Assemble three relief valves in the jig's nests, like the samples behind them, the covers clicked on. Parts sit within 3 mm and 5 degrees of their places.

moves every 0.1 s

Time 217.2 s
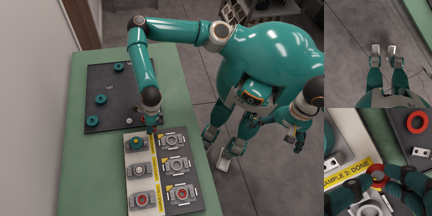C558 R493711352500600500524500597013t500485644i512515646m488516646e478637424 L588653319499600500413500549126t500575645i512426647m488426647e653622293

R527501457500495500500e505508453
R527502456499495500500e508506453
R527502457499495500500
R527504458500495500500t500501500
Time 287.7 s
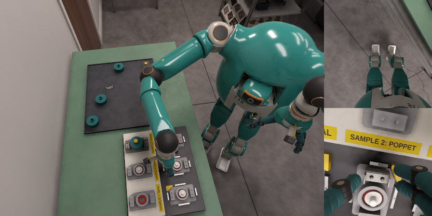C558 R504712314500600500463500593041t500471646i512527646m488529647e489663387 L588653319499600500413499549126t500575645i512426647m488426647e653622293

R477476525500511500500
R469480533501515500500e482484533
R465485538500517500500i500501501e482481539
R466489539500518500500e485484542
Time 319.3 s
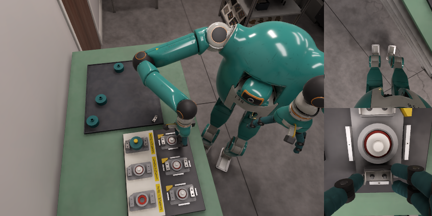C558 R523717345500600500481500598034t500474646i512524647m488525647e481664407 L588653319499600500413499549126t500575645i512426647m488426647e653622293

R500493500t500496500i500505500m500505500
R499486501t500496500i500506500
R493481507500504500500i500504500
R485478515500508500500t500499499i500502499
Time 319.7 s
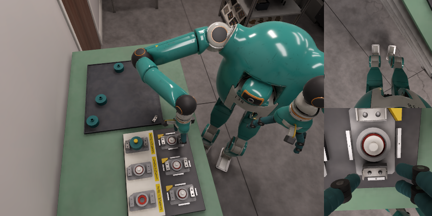C558 R521711347500600499485501599043t500469646i512529647m488529647e480661408 L588653319499600500413499549126t500575645i512426647m488426647e653622293

R474481525500514500500i500500499
R466488533500520500500
R463496536500522500500
R462502536501523500500
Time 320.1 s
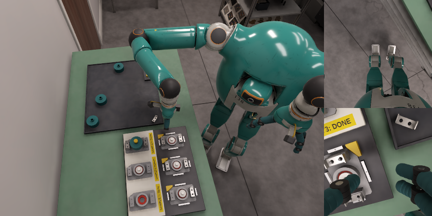C558 R505706361500600499515501599042t500470645i512529646m488529647e477653428 L588653319499600500413499549126t500575645i512426647m488426647e653622293

R465509534501523500500
R469514530500521500500
R478517520500517500500
R488516511500512500500
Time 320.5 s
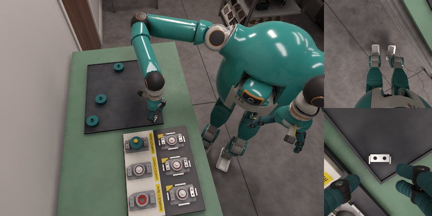C558 R494713372500600500543500590042t500470645i512529646m488529647e478645444 L588653319499600500413499549126t500575645i512426647m488426647e653622293

R495510504500506500500
hold
R500500500
R500500500
R500502500
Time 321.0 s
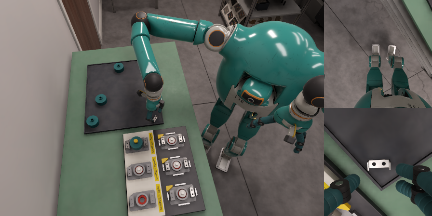C558 R493714373500600500546500589042t500470645i512529646m488529647e479645446 L588653319499600500413499549126t500575645i512426647m488426647e653622293

R499508501e500500499
R499514501500500501500e500502499
R499516501
R500517501
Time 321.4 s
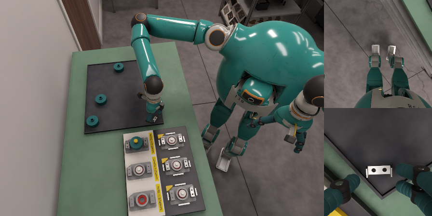C558 R493720373499600500546501589042t500470645i512529646m488529647e479646445 L588653319499600500413499549126t500575645i512426647m488426647e654622293

R500513500
R500506499
R499502498
R498500497
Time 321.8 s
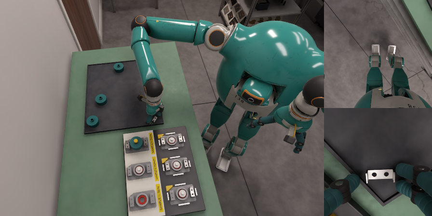C558 R492723372499600500546501589042t500470645i512529646m488529647e478649445 L588653319499600500413499549126t500575645i512426647m488426647e654622293

R497500495
R497500495
R498500495
R498499495
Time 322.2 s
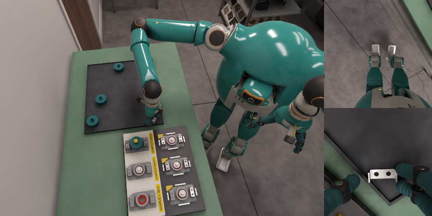C558 R491723370499600500546500589043t500470645i512530646m488529647e478650443 L588653319499600500413499549126t500575645i512426647m488426647e654622293

R497500495
R497500495
R498503497
R500504499
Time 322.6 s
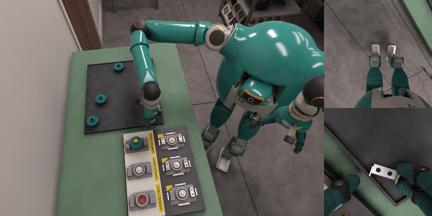C558 R490724369499600500546501589043t500470645i512530646m488530647e478651441 L588653319499600500413499549126t500575645i512426647m488426647e654622293

R500503500
R500501500
hold
hold
R498490504500504500500
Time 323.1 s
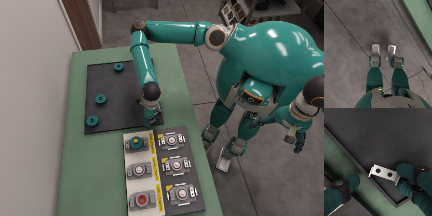C558 R490724369499600500546500589043t500470645i512530646m488530647e478652441 L588653319499600500413499549126t500575645i512426647m488426647e654622293

R497480507500508500500
R497478509500510500500
R497481509500509500500
R497489505500505500500
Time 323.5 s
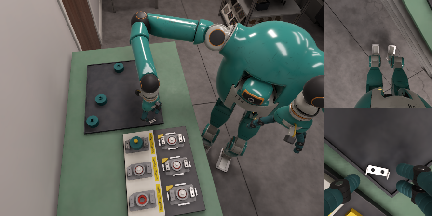C558 R489715373499600500558501582043t500470645i512530646m488530647e479645446 L588653319499600500413499549126t500575645i512426647m488426647e654622293

hold
hold
R500500500
R500501500500501500500
R500508500501502499500
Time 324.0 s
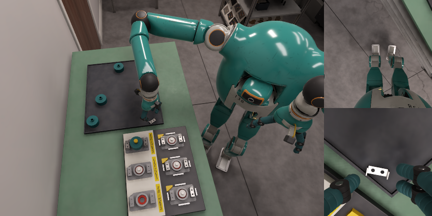C558 R488715373499600500559501581043t500470645i512530646m488530647e479644446 L588653319499600500413499549126t500575645i512426647m488426647e654622293

R500516500
R500518500500501499500
R500514500
R500509500
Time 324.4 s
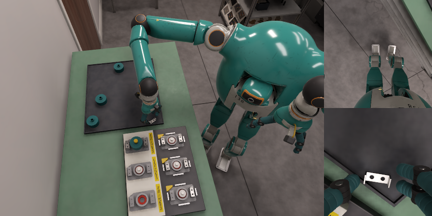C558 R488721373501600500560499580043t500470645i512530646m488530647e479648445 L588653319499600500413499549126t500575645i512426647m488426647e654622293

R500505500
R502502501
R503501502
R504500503
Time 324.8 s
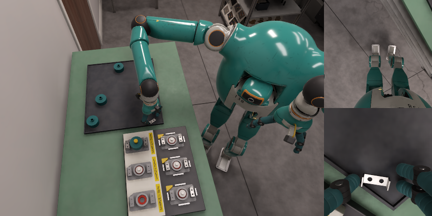C558 R489723373501600500560499580043t500470645i512530646m488530647e479648445 L588653319499600500413499549126t500575645i512426647m488426647e654622293

R504500503
R504500503
R504500504
R504500504
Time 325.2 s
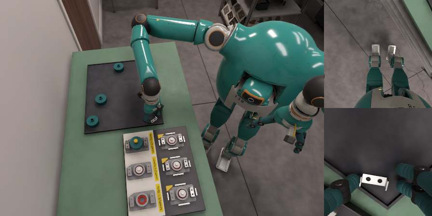C558 R491723375501600500560499580043t500470645i512530646m488530647e479647446 L588653319499600500413499549126t500575645i512426647m488426647e654622293

R503500503
R502502501
R501504500
R500503500
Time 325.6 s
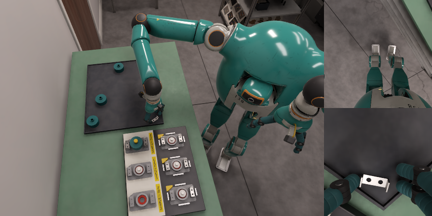C558 R492724375501600500560499580043t500470645i512530646m488530647e479647447 L588653319499600500413499549126t500575645i512426647m488426647e654622293

hold
hold
R499500499t500504500i500496500m500495499
R498500498t500510500i500490500m500494499
R498500499t500504500i500494500
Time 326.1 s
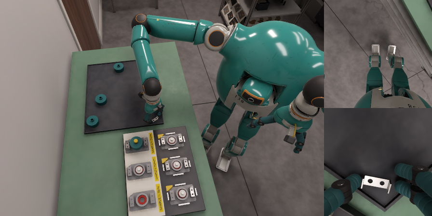C558 R492724375501600500560499580036t500473645i512526646m488526646e479648446 L588653319499600500413499549126t500575645i512426647m488426647e654622293

Rt500505500i500495500m500495500
Rt500501500i500500499m500499500
Rt500503500
Rt500503499i500499500m500499499
Rm500498499
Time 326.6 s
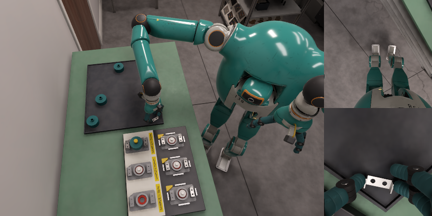C558 R491724375501600500560499580030t500477645i512522646m488526646e479648446 L588653319499600500413499549126t500575645i512426647m488426647e654622293

hold
Rt500501500m500497500
R500496500
R500492500
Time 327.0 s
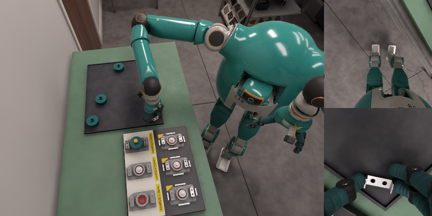C558 R491723375501600500560499580030t500476646i512521646m488526647e479647447 L588653319499600500413499549126t500575645i512426647m488426647e654622293

R500488500
R500485500
R500484500
R501486500
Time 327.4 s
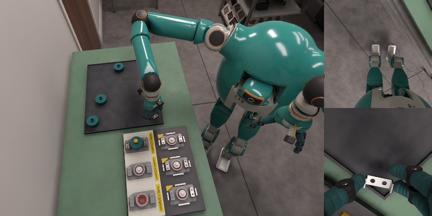C558 R491716375501600500560499580030t500476646i512521646m488526647e479644447 L588653319499600500413499549126t500575645i512426647m488426647e654622293

R500491500
R500497500
hold
hold
R502494492500497500500
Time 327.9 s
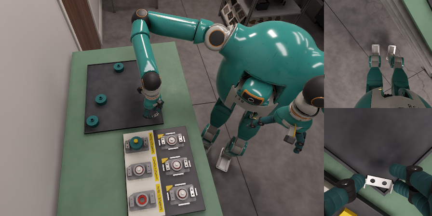C558 R491715375501600500560499580030t500476646i512521646m488526647e479643447 L588653319499600500413499549126t500575645i512426647m488426647e654622293

R504487483500493500500
R506485470500489500500
R508488459500486500500
R510491453500484500500
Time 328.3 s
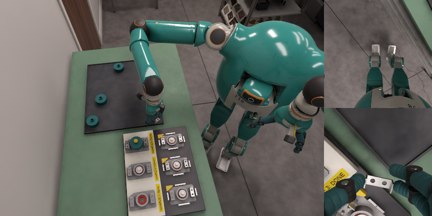C558 R494709363501600500547499588030t500476646i512521646m488526647e477650435 L588653319499600500413500549126t500575645i512426647m488426647e654622293

R510492452500484501500
R510494452500484501500
R510496452500484500500
R511498451500484500500
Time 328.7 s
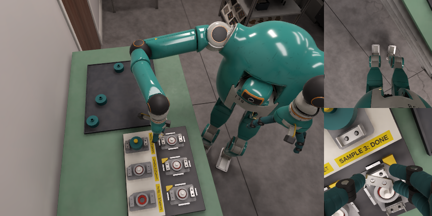C558 R499707341500600501523499597030t500476646i512521646m488526647e479657412 L588653319499600500413500549126t500575645i512426647m488426647e654622293

R510499451500484500500
R511499451499484500500
R511500451499484500500
R511502452499484500500
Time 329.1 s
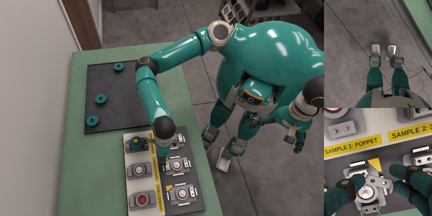C558 R503707319500600501499499600030t500476646i512521646m488526647e487658391 L588653319499600500413500549126t500575645i512426647m488426647e654622293

R510503452499484500500
R510504452499484500500
R511506452499484500500
R510509455499484500500
